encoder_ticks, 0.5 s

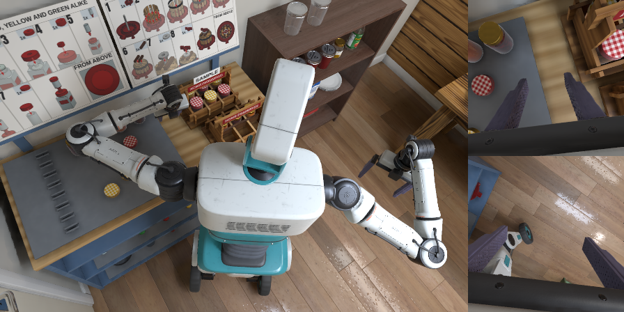R joints -60 56 83 132 -90 114 -140, 190 -484 1007, 0 0 -100, -50 -86 0, 128. L joints 79 69 -80 125 64 -89 83, 451 332 968, 34 18 -92, 46 -89 0, 61. Torso joints 398. Base. Camera -311 116 2054, 48 -5 -88, 4 -100 8
1365,2690,2991,3551,1026,3347,453,128,2945,2832,1132,3472,2773,1036,2992,61,398,0,0,2048

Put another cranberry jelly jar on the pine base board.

1365,2691,2990,3551,1025,3347,454,128,2846,2993,1097,3486,2516,1200,3009,63,398,0,0,2048
